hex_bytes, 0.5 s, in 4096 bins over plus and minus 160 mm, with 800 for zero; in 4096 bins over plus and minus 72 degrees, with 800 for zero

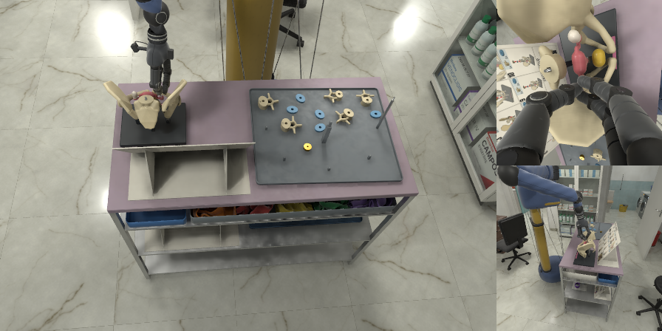R -234 1091 933, -5 96 -29, 17 29 94, 0, tips 0 -6 175, 15 6 177, -15 5 177. Base. Camera 2159, 5 86 51, 100 -6 0

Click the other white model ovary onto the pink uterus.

7E17EF819800800800FFF8007DE81680081F80F80081680B800800800
